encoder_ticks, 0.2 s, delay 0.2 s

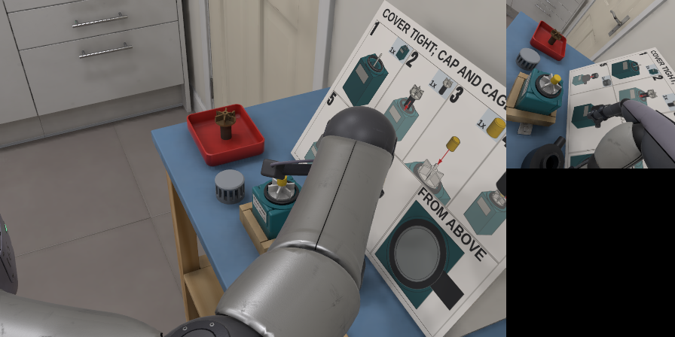R joints 117 48 66 101 -70 -46 -6, 522 -67 136, 0 0 -100, 60 80 0, 78, tips 12 -7 104, 20 82 106, 5 86 105, -8 34 55. Torso joints 705. Base. Camera 218 -509 649, 29 70 -65, 92 -38 0
3375,2598,2798,3201,1254,1521,1978,78,12,-7,104,20,82,106,5,86,105,-8,34,55,705,0,0,2048

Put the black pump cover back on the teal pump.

3202,2570,2925,3023,1448,1353,1442,78,12,-7,104,20,86,105,5,86,105,-8,34,55,706,0,0,2048
